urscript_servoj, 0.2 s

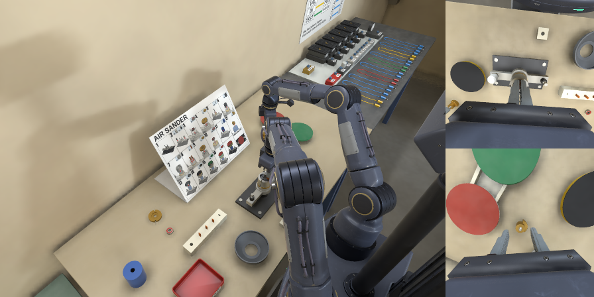R joints 18 44 3 60 -23 72 -50, 579 -405 62, 0 0 -100, -65 76 0, 46. L joints -51 43 -5 82 -11 70 52, 385 -116 143, 0 0 -100, 0 100 0, 2. Torso joints 480. Base. Camera 89 508 969, 44 -54 -72, -77 -63 -1
servoj([0.3150, 0.7714, 0.0551, 1.0396, -0.3981, 1.2522, -0.8716]) # right
rq_move(148) # right
servoj([-0.8909, 0.7514, -0.0806, 1.4391, -0.1892, 1.2186, 0.9153]) # left
rq_move(250) # left
set_torso([0.480])
set_base([0.000, 0.000, 0.0000])

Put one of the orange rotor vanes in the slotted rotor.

servoj([-0.8878, 0.7566, -0.0813, 1.4488, -0.1903, 1.2028, 0.9147]) # left
rq_move(255) # left
